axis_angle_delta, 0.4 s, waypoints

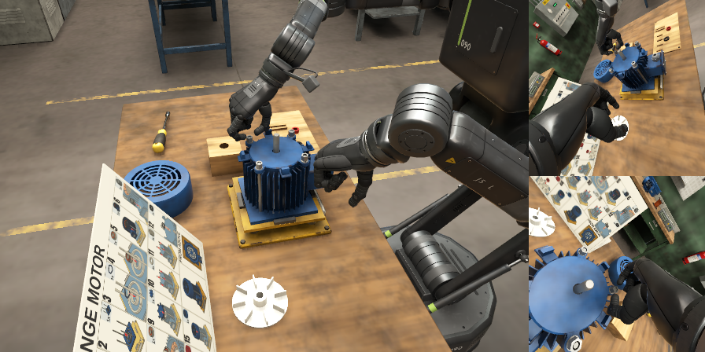R 607 7 192, 4 -12 -99, 95 32 0, 10, tips 18 29 107, 18 65 108, 6 44 73, -10 40 63, -22 39 56. L 494 283 243, 0 0 -100, -57 82 0, 22, tips 15 -21 124, 15 -72 125, 6 -44 74, -10 -40 66, -21 -39 59. Base. Camera 720 755 702, -15 -76 -64, -98 20 -1

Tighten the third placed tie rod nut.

right position: 0.2 0.1 4.5; gripper: 1.0; thumb: 0.0 0.0 0.0; index: 0.0 0.0 0.0; middle: 0.0 0.0 0.1; ring: 0.0 0.0 0.3; little: 0.0 0.0 0.3
left position: 0.0 0.0 0.0; gripper: 2.2; thumb: 0.0 0.0 0.0; index: 0.0 -0.1 0.0; middle: 0.0 0.0 0.0; ring: 0.0 0.0 0.0; little: 0.0 0.0 0.0
base: 0.0 0.0 0.0
